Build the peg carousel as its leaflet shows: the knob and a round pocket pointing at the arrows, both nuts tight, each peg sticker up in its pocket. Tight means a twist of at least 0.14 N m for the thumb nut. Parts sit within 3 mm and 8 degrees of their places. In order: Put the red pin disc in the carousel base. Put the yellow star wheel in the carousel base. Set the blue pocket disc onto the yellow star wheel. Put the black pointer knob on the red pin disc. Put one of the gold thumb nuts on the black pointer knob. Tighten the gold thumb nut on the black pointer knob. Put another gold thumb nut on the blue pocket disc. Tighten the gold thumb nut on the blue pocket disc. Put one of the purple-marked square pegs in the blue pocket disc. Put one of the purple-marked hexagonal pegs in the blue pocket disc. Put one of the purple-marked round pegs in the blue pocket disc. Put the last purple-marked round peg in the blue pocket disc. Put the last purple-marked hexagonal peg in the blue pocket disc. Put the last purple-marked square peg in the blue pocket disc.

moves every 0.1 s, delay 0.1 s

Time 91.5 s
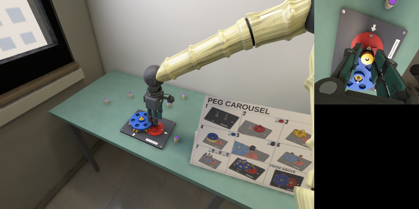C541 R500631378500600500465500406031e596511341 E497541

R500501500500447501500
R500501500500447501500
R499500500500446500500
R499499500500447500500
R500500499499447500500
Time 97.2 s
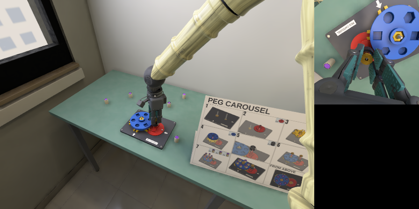C541 R500631378500600500472500596022e563484327 E497541

hold
hold
hold
R500498500500501500515
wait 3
R500495500
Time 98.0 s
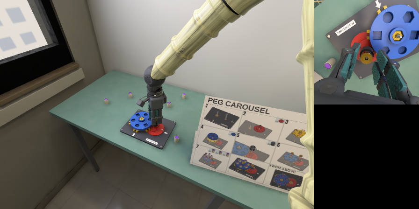C541 R500630378500600500473500596038e563484327 E497541

R500484500
R507478503500498500512
R518480509500496500500
R530484517500494500500
R540485522500491500500
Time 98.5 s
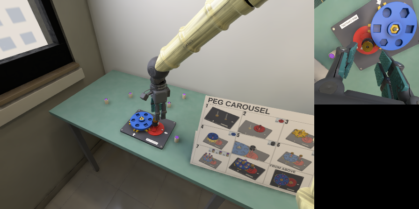C541 R505622381500600500469500595050e569482324 E497541

R548485522500489500500
R553488518500488500500
R558492514500487500500
R562496510500485499500
R563498505500484499500
